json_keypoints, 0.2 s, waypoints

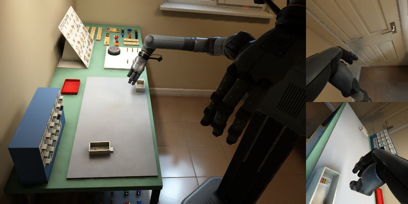R 201 -697 83, 26 -25 -93, 81 58 7, 20, tips 17 29 123, 25 65 125, 6 65 125, -13 41 67. L 603 60 581, 0 0 -100, -100 0 0, 96, tips 17 13 122, 29 -106 123, 6 -107 125, -18 -107 121. Camera 923 182 812, -57 -55 -61, -75 65 11
{"right": {"points": [170.1, -666.5, 194.6, 184.8, -708.0, 81.3, 217.3, -685.0, 84.1], "thumb": [16.9, 28.8, 123.3], "index": [25.2, 65.2, 124.7], "middle": [5.6, 65.1, 124.6], "ring": [-13.1, 40.5, 66.5]}, "left": {"points": [602.8, 59.9, 701.1, 544.7, 59.8, 581.1, 660.7, 59.8, 581.0], "thumb": [16.9, 12.7, 122.0], "index": [29.1, -106.0, 123.5], "middle": [5.6, -106.9, 124.6], "ring": [-18.0, -107.0, 121.0]}}

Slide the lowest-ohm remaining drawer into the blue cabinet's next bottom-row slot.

{"right": {"points": [136.2, -679.7, 195.3, 156.0, -718.2, 81.5, 185.2, -689.8, 84.3], "thumb": [17.0, 28.7, 123.3], "index": [25.3, 65.9, 124.8], "ring": [-13.2, 40.5, 66.6]}, "left": {"points": [603.5, 59.3, 700.4, 545.4, 59.3, 580.4, 661.4, 59.3, 580.3]}}
